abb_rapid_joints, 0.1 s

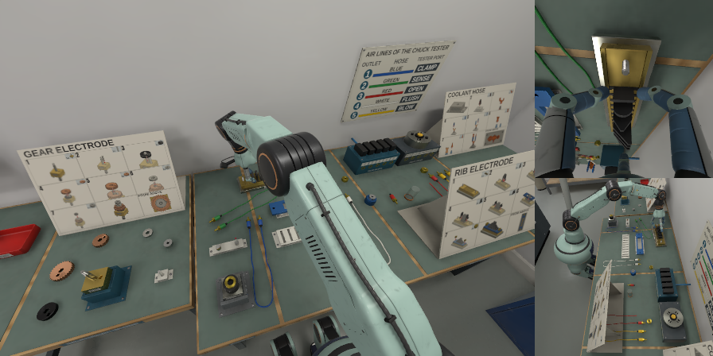R joints -10 51 53 -19 71 45, 630 44 55, -1 -29 -96, 88 -46 13, 100, tips 0 -32 146, 25 15 146, -98 57 127. Torso joints 222. Base. Camera 51 185 650, 66 -22 -72, -32 -95 0
MoveAbsJ [-10.2,50.7,52.6,-19.2,71.3,45.4], vmax, fine, tool0;
g_MoveTo 100.1;
Set_thumb [0.0,-31.7,146.0];
Set_index [25.0,15.5,145.9];
Set_middle [-97.9,56.5,126.6];
Set_torso [221.6];
Set_base [0.0,0.0,0.0];

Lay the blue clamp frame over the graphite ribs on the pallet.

g_MoveTo 101.4;
Set_thumb [0.0,-32.4,146.1];
Set_index [27.6,16.2,146.7];
Set_base [-0.2,-0.1,0.0];
